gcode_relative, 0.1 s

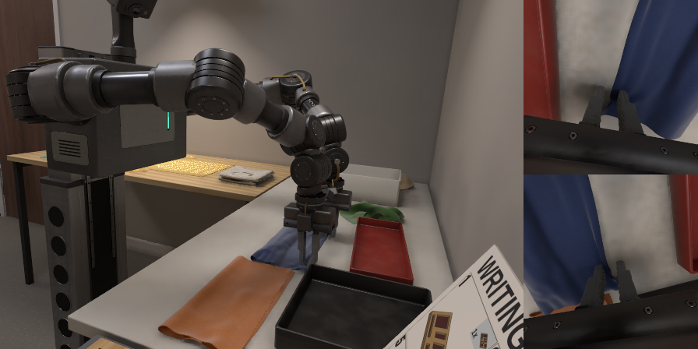R 600 -15 802, 5 0 -100, 100 -4 5, 18. L 608 171 800, 3 0 -100, -100 0 -3, 21. Base. Camera 769 -762 1161, -36 91 -22, 92 38 5

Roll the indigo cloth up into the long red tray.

T1 G91 G1 X-0.7 Y-1.3 Z5.9 A0.0 B-0.2 C-0.3 S23.3
T2 G91 G1 X-0.7 Y0.1 Z4.7 A0.0 B0.0 C0.0 S25.6
